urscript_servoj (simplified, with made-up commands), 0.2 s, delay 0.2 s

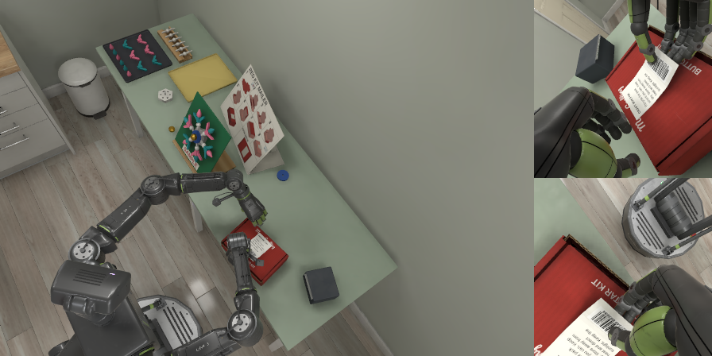R joints 107 12 -111 83 105 -73 -130, 536 -17 954, 64 17 -75, -72 -22 -66, 10, tips 15 35 124, 21 60 126, 4 60 125, -12 60 121, -28 62 109. L joints 87 24 -77 56 107 -69 -62, 626 91 982, 17 1 -99, -6 100 0, 25, tips 15 -28 124, 21 -68 125, 4 -69 125, -12 -68 122, -28 -70 109. Torso joints 398. Base. Camera 224 -346 2444, 34 34 -88, 82 -57 10
right: servoj([1.8617, 0.2022, -1.9408, 1.4424, 1.8264, -1.2793, -2.2626])
right: rq_move(228)
right: set_thumb([0.015, 0.035, 0.124])
right: set_index([0.021, 0.060, 0.126])
right: set_middle([0.004, 0.060, 0.125])
right: set_ring([-0.012, 0.060, 0.121])
right: set_little([-0.028, 0.062, 0.109])
left: servoj([1.5151, 0.4104, -1.3517, 0.9735, 1.8745, -1.2127, -1.0760])
left: rq_move(188)
left: set_thumb([0.015, -0.028, 0.124])
left: set_index([0.021, -0.068, 0.125])
left: set_middle([0.004, -0.069, 0.125])
left: set_ring([-0.012, -0.068, 0.122])
left: set_little([-0.028, -0.070, 0.109])
set_torso([0.398])
set_base([0.000, 0.000, 0.0000])

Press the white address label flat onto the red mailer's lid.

right: servoj([1.8598, 0.2103, -1.9371, 1.4496, 1.8230, -1.2810, -2.2913])
right: set_index([0.022, 0.059, 0.125])
right: set_little([-0.027, 0.062, 0.109])
left: servoj([1.5151, 0.3000, -1.3479, 0.8794, 1.8967, -1.2729, -0.9881])
left: rq_move(211)
left: set_thumb([0.015, -0.032, 0.124])
left: set_index([0.021, -0.063, 0.125])
left: set_middle([0.004, -0.062, 0.125])
left: set_ring([-0.012, -0.062, 0.122])
left: set_little([-0.028, -0.064, 0.109])
set_base([0.000, 0.000, -0.0002])
